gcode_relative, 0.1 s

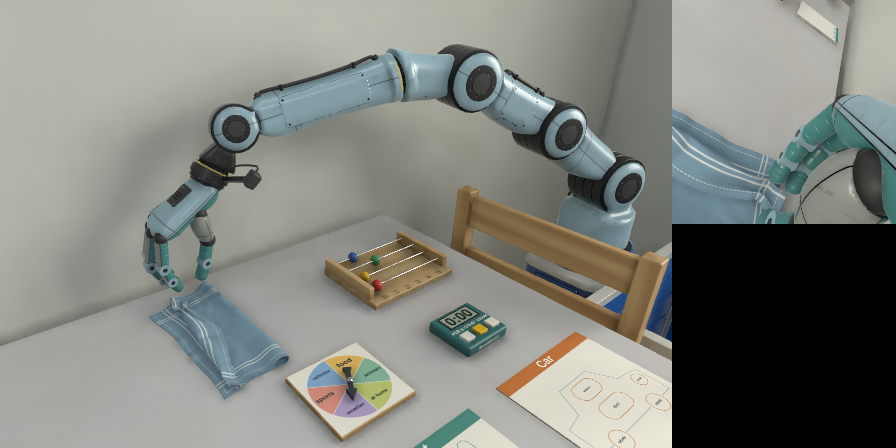R 486 927 804, 0 -4 -100, 3 100 -4, 24, tips 18 35 148, 25 76 149, 4 77 149, -15 77 145, -33 79 130. Camera -239 1174 1267, 71 -55 -45, -61 -79 1

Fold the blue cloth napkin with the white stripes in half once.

G91 G1 X0.8 Y-3.7 Z1.3 A0.4 B0.0 C0.0 S22.5
